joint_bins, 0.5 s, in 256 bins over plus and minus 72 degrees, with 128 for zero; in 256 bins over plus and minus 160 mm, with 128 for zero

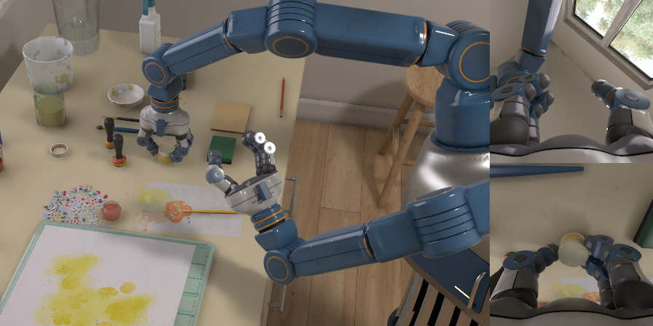R joints 28 66 -47 58 36 53 162, 428 -602 31, 0 -1 -100, -70 72 -1, 26, tips 0 -25 114, 16 24 116, -15 23 116. L joints -10 103 26 57 95 85 113, 470 -299 239, 4 -74 67, 99 -4 -11, 52, tips 0 38 116, 15 -37 117, -15 -36 118. Torso joints 179. Camera 1175 610 1142, -49 -61 -63, -80 60 5

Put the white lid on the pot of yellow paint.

127 128 126 129 129 128 135 25 128 125 129 130 130 129 128 130 129 128 128 128 128 128 128 128 115 128 128 128 128 128 128 128 128 128 128
